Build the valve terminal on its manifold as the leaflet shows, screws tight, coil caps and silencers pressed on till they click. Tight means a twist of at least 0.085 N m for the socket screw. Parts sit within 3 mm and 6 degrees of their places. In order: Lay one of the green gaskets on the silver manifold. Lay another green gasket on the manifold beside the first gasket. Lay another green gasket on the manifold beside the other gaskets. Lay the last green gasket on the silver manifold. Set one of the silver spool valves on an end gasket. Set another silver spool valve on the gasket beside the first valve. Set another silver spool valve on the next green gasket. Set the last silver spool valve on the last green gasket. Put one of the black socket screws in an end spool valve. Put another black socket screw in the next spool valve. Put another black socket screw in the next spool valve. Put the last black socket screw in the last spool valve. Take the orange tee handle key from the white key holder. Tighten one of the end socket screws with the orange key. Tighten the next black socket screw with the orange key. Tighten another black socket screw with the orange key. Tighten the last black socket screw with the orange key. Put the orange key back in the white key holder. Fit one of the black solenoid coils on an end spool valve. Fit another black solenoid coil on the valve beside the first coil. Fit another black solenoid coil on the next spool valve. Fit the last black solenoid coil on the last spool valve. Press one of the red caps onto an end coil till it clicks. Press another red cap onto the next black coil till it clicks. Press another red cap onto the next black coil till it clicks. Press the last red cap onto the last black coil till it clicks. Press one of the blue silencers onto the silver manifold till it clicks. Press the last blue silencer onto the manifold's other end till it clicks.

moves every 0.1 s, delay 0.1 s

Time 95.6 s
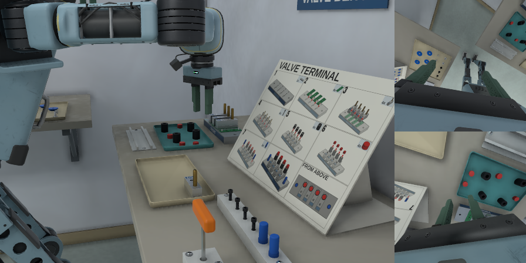C517 R504575528501600501426500568037e493510455 L406507621500600500550500413110e332460644

R487502436499475501500e476498439
R492501435500475501500
R496500433500475500500
R498501433499475500500
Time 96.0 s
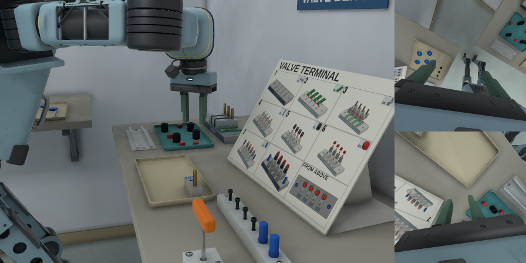C517 R499575500500600501407500536037e483510428 L406507621500600500550500413110e332460644

R501501435499476500500
R501500435499477501500
R500499435499477501500
R500503439500477500500
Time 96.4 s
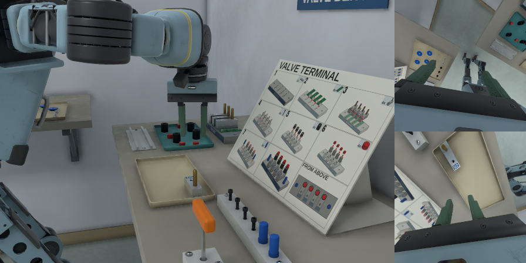C517 R499575472500600500400500502037e464513407 L406507621500600500550500413110e332460644

R500510445500478500500
R499517461499484500500e473504485
R500521479499492500500e488504493
R501516493500497500500e498502499
